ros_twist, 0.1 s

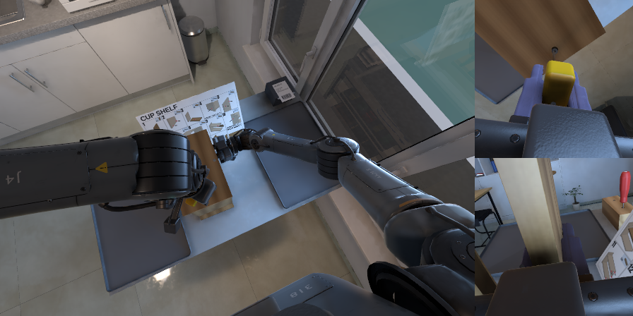R 506 10 220, 3 100 1, 100 -3 0, 20. L 331 33 428, 0 0 -100, -77 -64 0, 26. Base. Camera 209 -21 963, 30 -13 -94, -40 -92 0

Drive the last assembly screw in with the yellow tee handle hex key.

right_twist: {linear: {x: 0.000, y: 0.000, z: 0.000}, angular: {x: 0.00, y: 0.00, z: 0.00}}
right_gripper: {position: 0.000}
left_twist: {linear: {x: 0.000, y: 0.000, z: 0.000}, angular: {x: 0.00, y: 0.00, z: 0.00}}
left_gripper: {position: 0.000}
cmd_vel: {linear: {x: 0.000, y: 0.000}, angular: {z: 0.00}}
